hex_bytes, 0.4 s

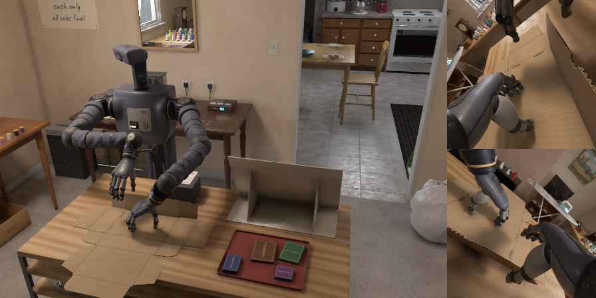R -413 856 1394, -5 98 -19, -27 -19 -94, 88, tips 15 -5 124, 21 97 126, 4 99 125, -13 101 122, -28 99 105. L -328 929 1269, -1 100 -1, 100 1 -1, 65, tips 13 -6 124, 22 -89 125, 4 -83 124, -12 -86 122, -27 -88 109. Base. Camera 945, -1 43 90, 100 3 0

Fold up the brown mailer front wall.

95F73694B7647F18046D280386A8057FF77B80480175780280175A7FE7FF79480F7F18045D6800800800635802824808800800800800800800800800800800800800800800800
